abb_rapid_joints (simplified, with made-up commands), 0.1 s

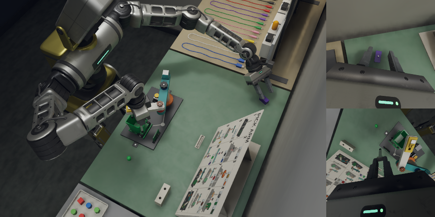R joints 127 40 -109 121 -63 82 21, 340 -126 259, 0 0 -100, -80 60 0, 15. L joints 72 40 -84 46 -73 35 -33, 692 322 65, 64 -30 -71, -43 -90 0, 45. Torso joints 405. Base. Camera 739 -546 1231, -31 43 -85, 88 48 -7
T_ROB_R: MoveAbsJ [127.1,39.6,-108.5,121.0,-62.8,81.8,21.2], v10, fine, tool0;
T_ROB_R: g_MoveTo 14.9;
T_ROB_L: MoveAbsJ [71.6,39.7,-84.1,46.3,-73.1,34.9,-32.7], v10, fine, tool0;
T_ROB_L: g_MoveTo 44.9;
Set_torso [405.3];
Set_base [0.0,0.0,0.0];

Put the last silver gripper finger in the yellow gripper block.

T_ROB_R: MoveAbsJ [131.0,33.5,-105.4,123.5,-57.0,79.5,37.3], v300, fine, tool0;
T_ROB_R: g_MoveTo 0.0;
T_ROB_L: MoveAbsJ [71.6,39.7,-84.1,46.4,-73.2,34.9,-32.6], v10, fine, tool0;
